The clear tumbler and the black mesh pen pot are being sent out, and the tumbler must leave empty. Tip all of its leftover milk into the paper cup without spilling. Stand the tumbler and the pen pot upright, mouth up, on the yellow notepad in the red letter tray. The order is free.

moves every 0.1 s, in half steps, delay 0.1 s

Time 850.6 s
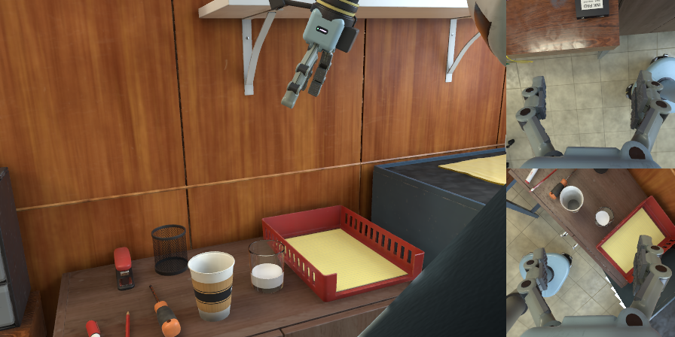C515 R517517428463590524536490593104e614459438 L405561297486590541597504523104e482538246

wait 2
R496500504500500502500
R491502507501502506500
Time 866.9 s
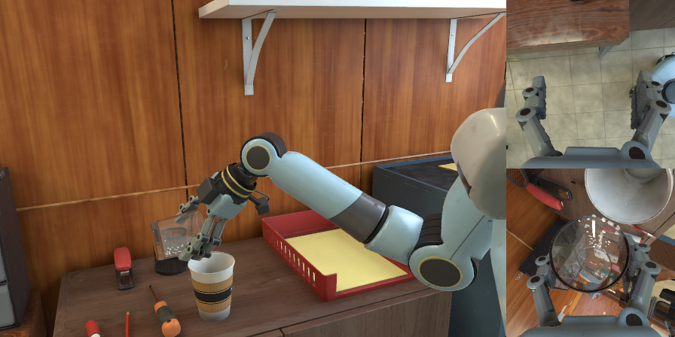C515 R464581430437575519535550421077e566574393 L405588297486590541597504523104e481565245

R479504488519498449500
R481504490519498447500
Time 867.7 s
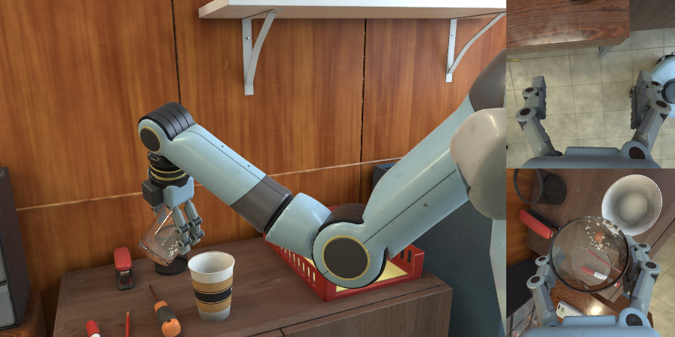C515 R461576431491590543570536439077e531561378 L405588297486590541597504523104e481565245

R570484571515476487500
R578494575515478487500
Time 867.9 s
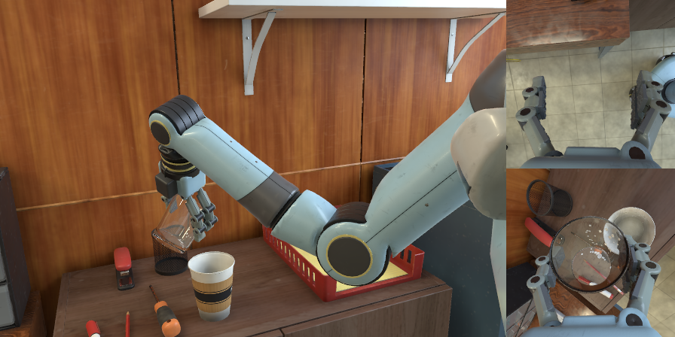C515 R467573437493588548577535447077e534563381 L405588297487590541597504523104e481565245

R579498577513478487500
R579498577513478487500
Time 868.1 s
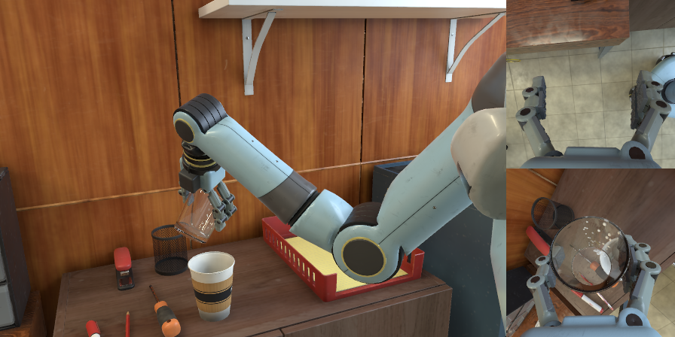C515 R475572446493585552583534456077e541565388 L405588297487590541597504523104e481565245

R579496577515480487500
R579498577515480489500
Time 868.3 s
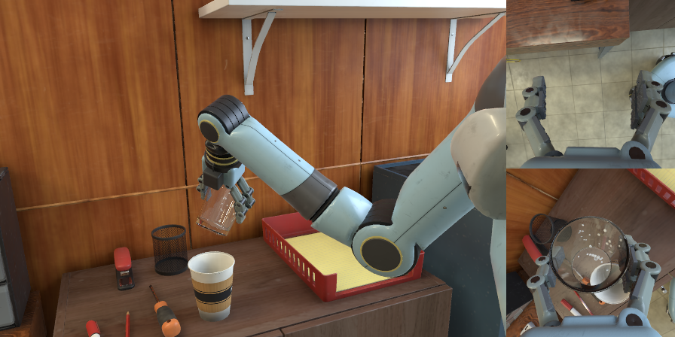C515 R484572454492583555588532465077e551567395 L405588297487590541597504523104e481565245

R580498575513480487500
R580496575513480487500
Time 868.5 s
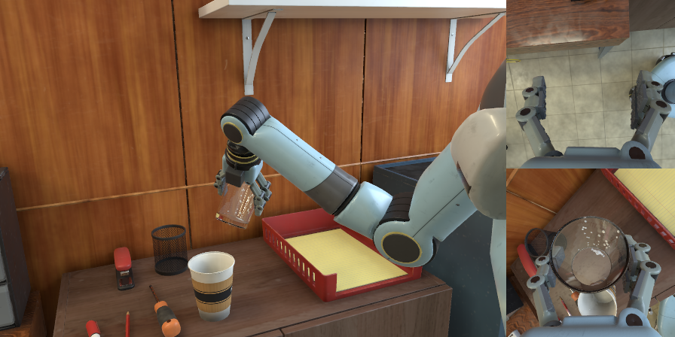C515 R492572463491580559592530474077e561567403 L405588297487590541597504523104e481565245

R577494577515480489500
R579496577515478489500
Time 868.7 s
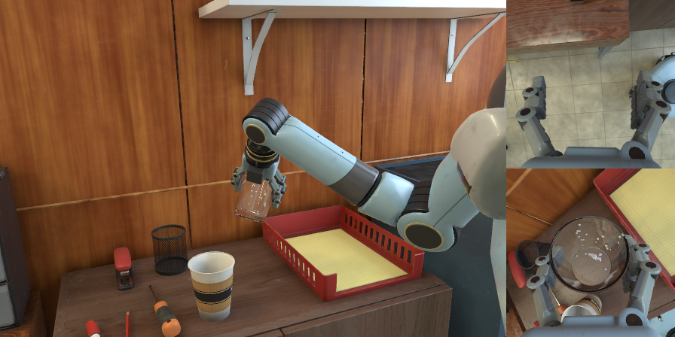C515 R499572469491578562594527480077e573564411 L405588297487590541597504523104e481565245

R580498575513478487500
R580496575513478487500
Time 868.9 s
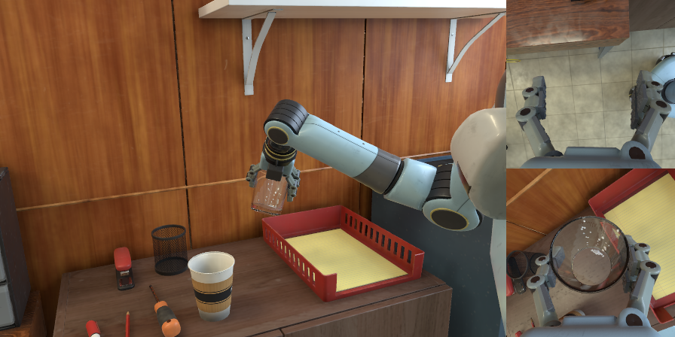C515 R509572480488574566597523491077e587558419 L405588297487590541597504523104e481565245

R580496575513480487500
R578498573513480487500
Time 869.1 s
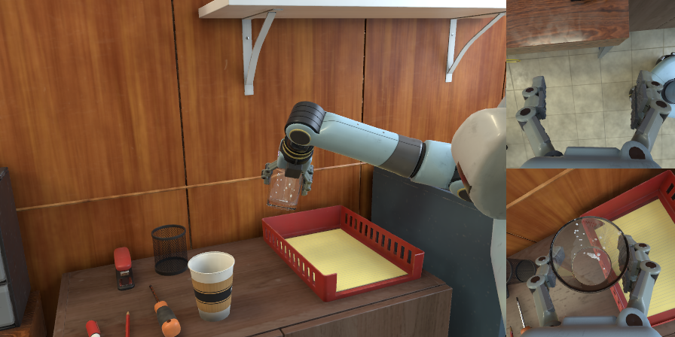C515 R518572489486571569598518501077e600548426 L405588297487590541597504523104e481565245

R572508569513480489500
R563522560511482489500
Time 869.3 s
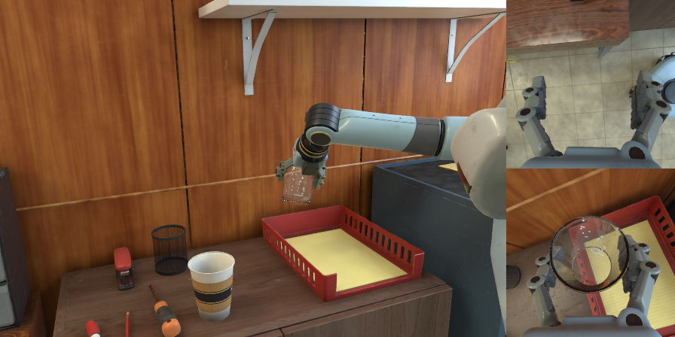C515 R526572497484568572599513509077e611535431 L405588297487590541597504523104e481565245

R548544544509484491500
R535564531509486491500
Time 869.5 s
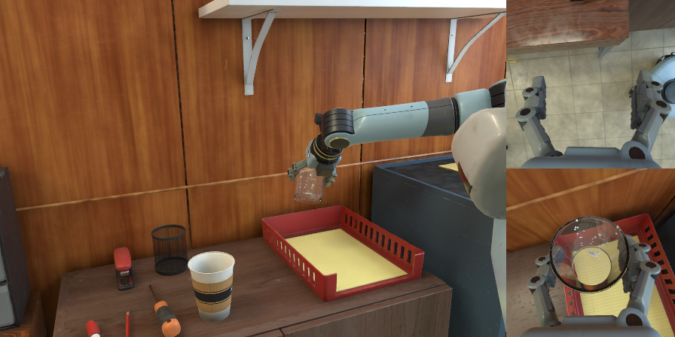C515 R533575504481565573598509517077e617522434 L405588297486590541597504523104e481565245

R524584520509488493500
R515594511509492495500
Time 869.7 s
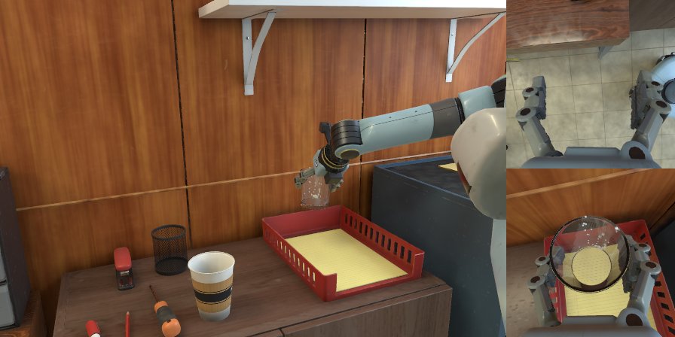C515 R537581508479564574597504523077e618523433 L405588297486590541597504523104e481565245

R508592505506494497500
R504582500504496498500
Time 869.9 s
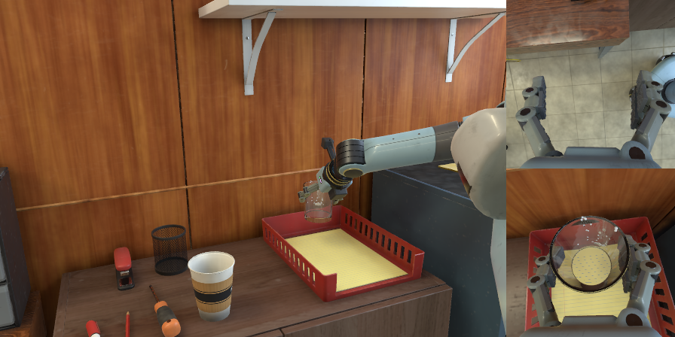C515 R538589509478563575596502526077e618535428 L405588297486590541597504523104e481565245

R502562498502498498500
R500542496
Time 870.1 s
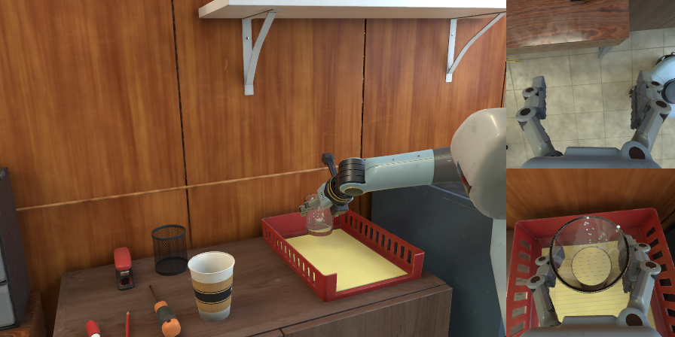C515 R539601510477561576596500529077e616544424 L405588297486590541597504523104e481565245

R498524496500500500500
R500512498
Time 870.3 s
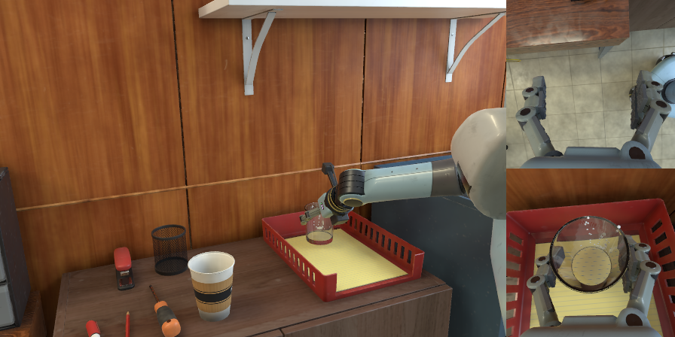C515 R539606510477561576596500529077e614548421 L405588297486590541597504523104e481565245

hold
hold
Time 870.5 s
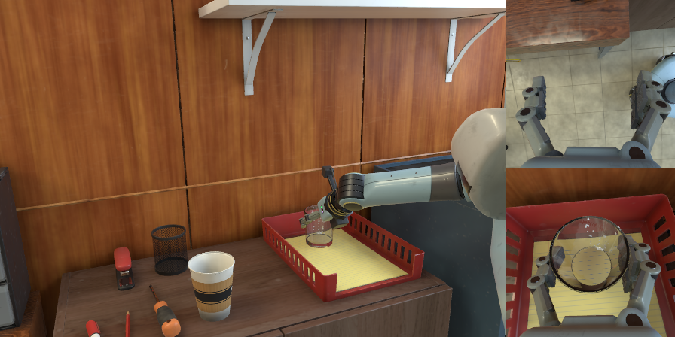C515 R539607510477561576596500529077e613549421 L405588297486590541597504523104e481565245

hold
R500498500
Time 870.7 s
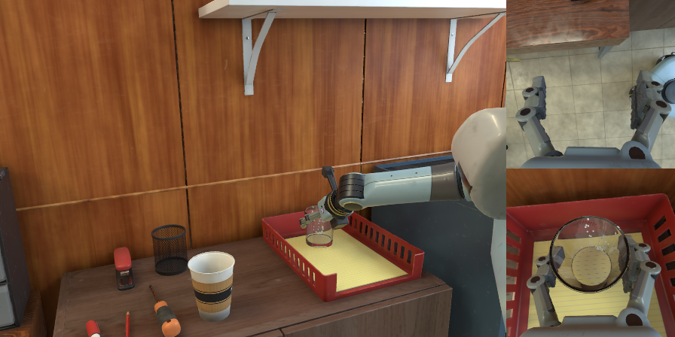C515 R539607510477561576596500529077e613549421 L405588297486590541597504523104e481565245

hold
hold
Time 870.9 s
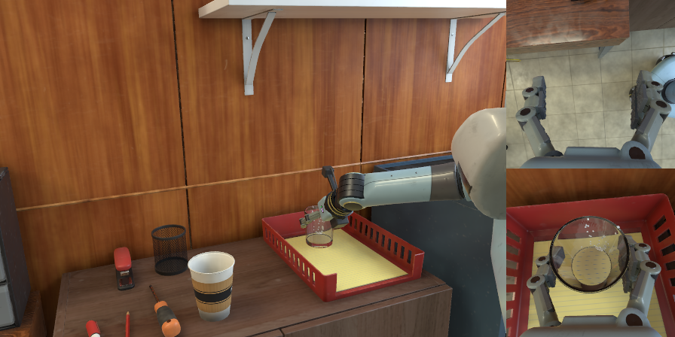C515 R539607510477561576596500529077e613549421 L405588297486590541597504523104e481565245

hold
R500500500500500500521
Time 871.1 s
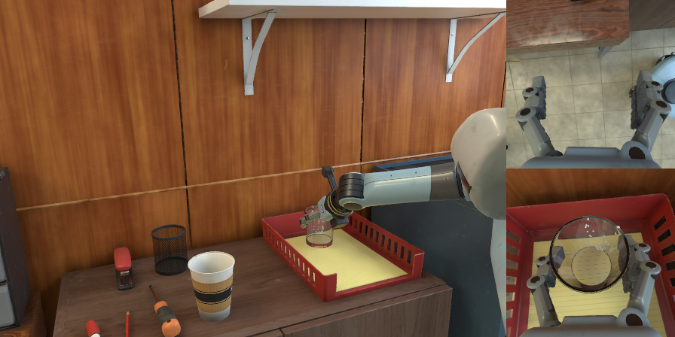C515 R539607510477561576596500529077e613549421 L405588297486590541597504523104e481565245

hold
hold
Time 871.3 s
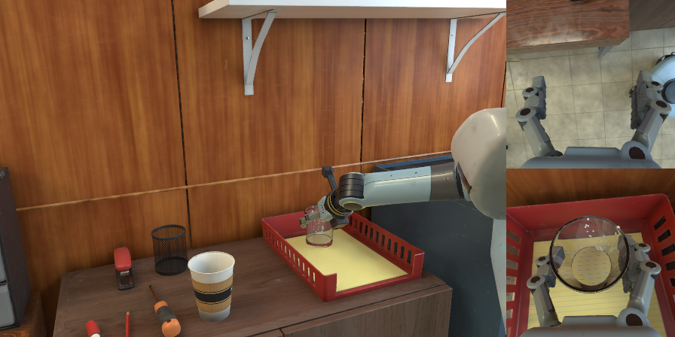C515 R539607510477561576596500529078e613549421 L405588297486590541597504523104e481565245

hold
hold
